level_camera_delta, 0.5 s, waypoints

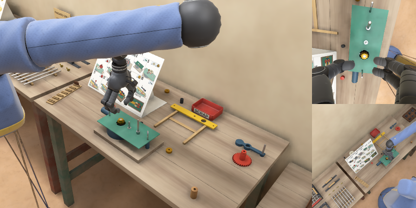R -121 742 1066, 0 100 0, -62 0 -79, 44, tips 0 -34 159, 15 33 160, -15 33 160. Base. Camera 889, 2 56 83, 100 -4 0

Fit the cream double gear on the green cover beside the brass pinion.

R688487565500551500500t500500499i500501500m500500500 B500500500
